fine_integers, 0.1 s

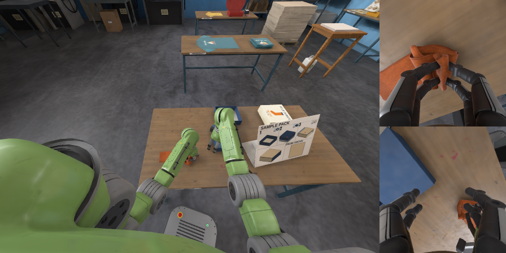R 534 -13 150, 0 0 -100, -96 26 0, 90, tips 18 -53 147, 18 53 147, -18 53 147, -18 -53 147. L 449 127 42, 1 0 -100, -19 -98 0, 9, tips 19 13 146, 18 -12 146, -18 -12 145, -18 11 145. Base. Camera 105 23 840, 58 18 -79, 30 -96 0
53369,-1313,14986,-19030,24955,-10,8968,1838,-5305,14667,1842,5262,14656,-1842,5307,14697,-1842,-5305,14684,44862,12668,4246,31242,-3060,97,949,1873,1319,14573,1842,-1230,14557,-1842,-1229,14535,-1842,1076,14536,0,0,0

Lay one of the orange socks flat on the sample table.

53354,-1291,15030,-19030,24954,-15,9013,1838,-5321,14665,1842,5296,14653,-1842,5342,14693,-1842,-5340,14681,44792,12063,4382,31228,-3073,118,3385,1875,2439,14664,1842,-2387,14675,-1842,-2405,14692,-1842,2436,14639,-13,-2,0
